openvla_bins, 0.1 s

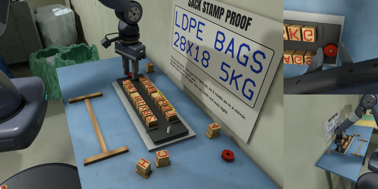R -41 -77 809, 0 81 58, -70 -42 58, 35. Camera 460, -1 -81 -59

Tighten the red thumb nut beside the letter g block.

128 128 128 128 128 128 99
